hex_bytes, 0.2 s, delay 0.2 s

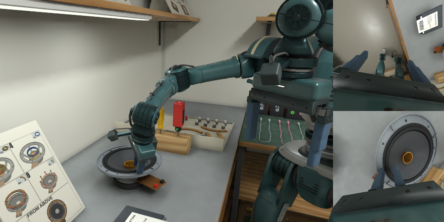R -82 417 730, -14 94 32, -40 -35 85, 24. L 201 188 413, 0 100 0, -55 0 83, 110. Base. Camera 524, 1 30 95, 100 -2 0

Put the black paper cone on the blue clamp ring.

80684E72A83E8037FBC69800800800800800800000800800800
